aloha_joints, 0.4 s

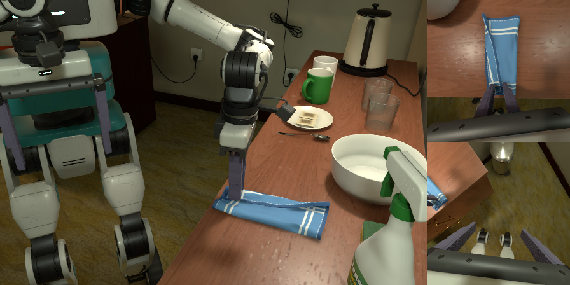R joints 92 11 -79 88 -89 101 -102, 441 3 967, 0 0 -100, 0 -100 0, 128. L joints 52 49 -48 95 67 -103 89, 479 312 829, -1 0 -100, 81 -58 -1, 24. Torso joints 329. Camera 1045 34 1315, -80 32 -51, 37 93 0
[0.908, 0.852, -0.844, 1.658, 1.168, -1.790, 1.553, 0.19, 1.599, 0.189, -1.378, 1.539, -1.550, 1.770, -1.786, 1.00, 0.329]

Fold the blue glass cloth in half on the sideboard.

[0.887, 0.849, -0.851, 1.648, 1.152, -1.762, 1.545, 0.19, 1.599, 0.189, -1.378, 1.539, -1.550, 1.770, -1.786, 1.00, 0.329]
